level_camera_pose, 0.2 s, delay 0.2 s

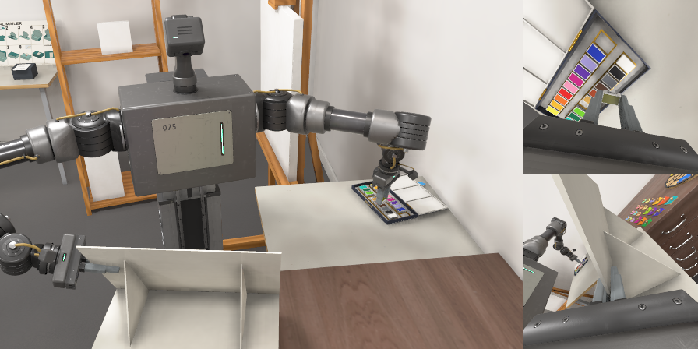R -333 733 825, 96 27 11, -4 50 -86, 3. L 426 938 1413, -2 100 9, -66 5 -75, 29. Base. Camera 1798, 0 51 86, 100 0 0
R417683456596527511496550414003 L606735603498600509434505425029 B500500500

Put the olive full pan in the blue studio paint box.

R417683456596525511497550413000 L604737622502599514408508462024
